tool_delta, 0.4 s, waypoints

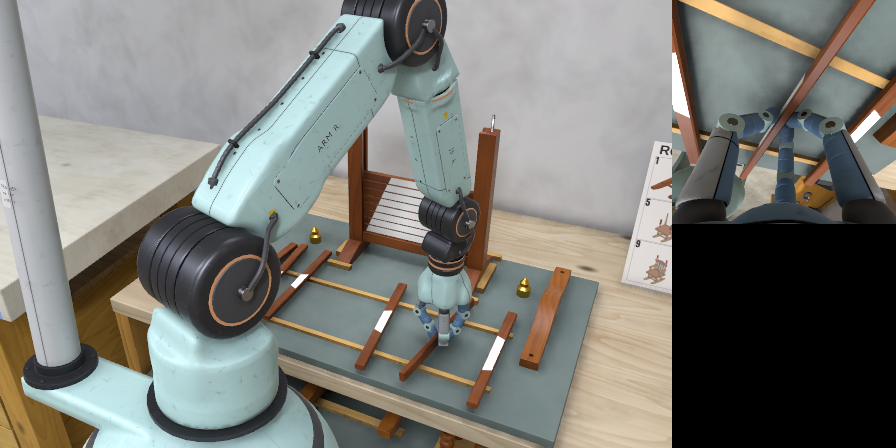R 168 747 879, 1 100 0, 80 -1 -60, 4, tips 0 -13 146, 5 7 143, -5 7 143. Base. Camera 787, -1 50 87, 100 3 0

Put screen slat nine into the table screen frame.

R501498490500500500528t500531479i471480471m528480472 B500500500
